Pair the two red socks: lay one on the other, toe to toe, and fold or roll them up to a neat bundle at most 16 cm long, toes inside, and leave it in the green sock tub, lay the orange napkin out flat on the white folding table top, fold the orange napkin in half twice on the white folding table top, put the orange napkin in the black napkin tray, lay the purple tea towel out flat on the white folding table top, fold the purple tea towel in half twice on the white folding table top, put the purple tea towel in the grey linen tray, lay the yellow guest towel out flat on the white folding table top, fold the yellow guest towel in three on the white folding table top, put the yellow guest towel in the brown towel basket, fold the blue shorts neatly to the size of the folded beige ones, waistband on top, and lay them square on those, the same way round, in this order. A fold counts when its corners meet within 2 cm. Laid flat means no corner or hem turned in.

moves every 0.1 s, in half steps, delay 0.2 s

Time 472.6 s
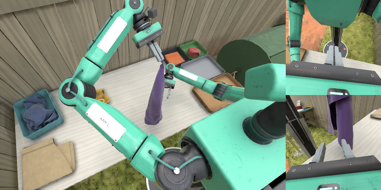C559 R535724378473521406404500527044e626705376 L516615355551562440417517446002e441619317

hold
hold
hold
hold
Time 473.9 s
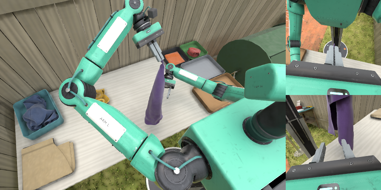C559 R535724378473521406404500527044e626705376 L516615355551562440417517446002e441619317

hold
hold
hold
hold
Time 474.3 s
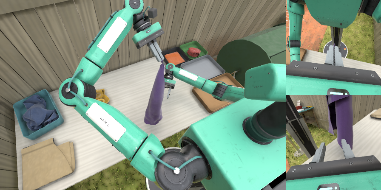C559 R535724378473521406404500527044e626705376 L516615355551562440417517446002e441619317

hold
hold
hold
hold
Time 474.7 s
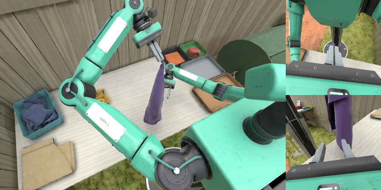C559 R535724378473521406404500527044e626705376 L516615355551562440417517446002e441619317

hold
hold
hold
hold
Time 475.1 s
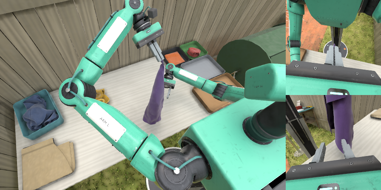C559 R535724378473521406404500527044e626705376 L516615355551562440417517446002e441619317

hold
hold
hold
hold
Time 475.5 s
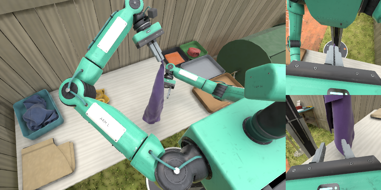C559 R535724378473521406404500527044e626705376 L516615355551562440417517446002e441619317

hold
hold
hold
hold
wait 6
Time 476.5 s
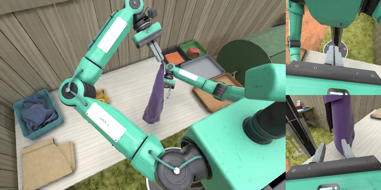C559 R535724378473521406404500527044e626705376 L516615355551562440417517446002e441619317

hold
hold
hold
hold
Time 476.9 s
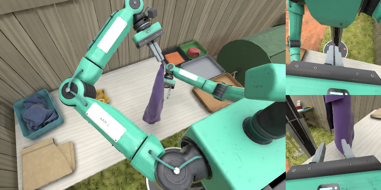C559 R535724378473521406404500527044e626705376 L516615355551562440417517446002e441619317

hold
hold
hold
hold
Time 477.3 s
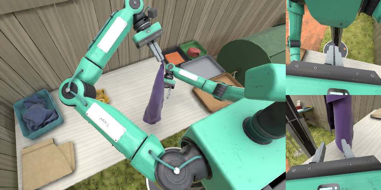C559 R535724378473521406404500527044e626705376 L516615355551562440417517446002e441619317

hold
hold
hold
hold
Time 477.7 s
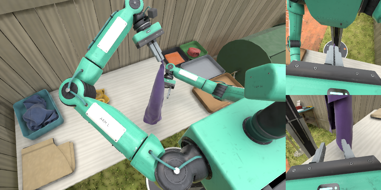C559 R535724378473521406404500527044e626705376 L516615355551562440417517446002e441619317

hold
hold
hold
hold
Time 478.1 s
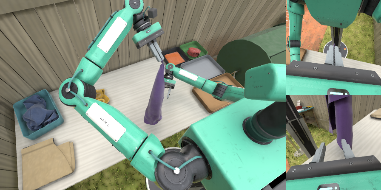C559 R535724378473521406404500527044e626705376 L516615355551562440417517446002e441619317

hold
hold
hold
hold
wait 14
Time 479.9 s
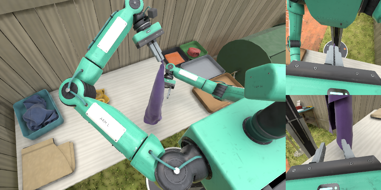C559 R535724378473521406404500527044e626705376 L516615355551562440417517446002e441619317

hold
hold
hold
hold
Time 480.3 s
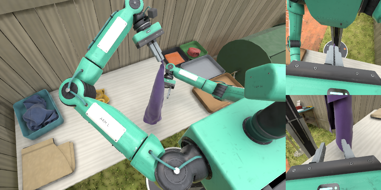C559 R535724378473521406404500527044e626705376 L516615355551562440417517446002e441619317

hold
hold
hold
hold
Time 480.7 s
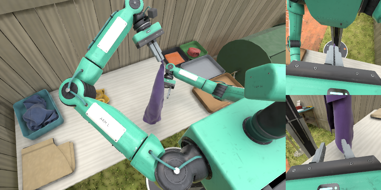C559 R535724378473521406404500527044e626705376 L516615355551562440417517446002e441619317

hold
hold
hold
hold
